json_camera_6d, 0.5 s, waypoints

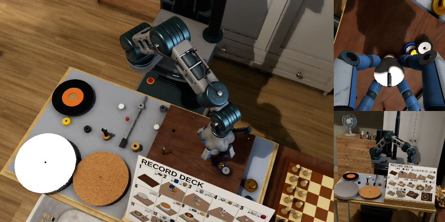R 170 134 1250, -1 45 89, -63 69 -36, 50, tips 0 -36 157, 36 0 157, 0 34 157, -34 0 157. Base. Camera 2053, 1 -45 -89
{"arm": {"position": [0.170, 0.134, 1.250], "rotation": [0.780, 0.563, -0.273, -0.626, 0.691, -0.361], "gripper": 0.050, "thumb": [0.000, -0.036, 0.157], "index": [0.036, 0.000, 0.157], "middle": [0.000, 0.034, 0.157], "ring": [-0.034, 0.000, 0.157]}, "base": [0.000, 0.000, 0.000]}

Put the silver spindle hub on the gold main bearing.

{"arm": {"position": [0.171, 0.136, 1.255], "rotation": [0.780, 0.563, -0.273, -0.626, 0.691, -0.361], "gripper": 0.035, "thumb": [0.000, -0.025, 0.154], "index": [0.021, 0.001, 0.152], "middle": [0.000, 0.018, 0.152], "ring": [-0.022, 0.001, 0.153]}, "base": [0.000, 0.000, 0.000]}
